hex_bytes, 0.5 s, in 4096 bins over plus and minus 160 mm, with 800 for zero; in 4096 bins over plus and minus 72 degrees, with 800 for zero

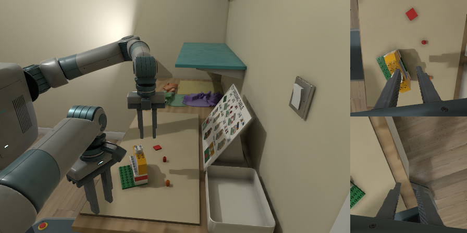R -198 486 440, 0 100 0, -55 0 -83, 36. L -97 425 714, 0 100 0, 100 0 8, 35. Base. Camera 1384, 1 44 90, 100 -2 0

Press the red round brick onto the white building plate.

800800800800800800B8A9C59F4CAF7FF7FE9DAB94800800800
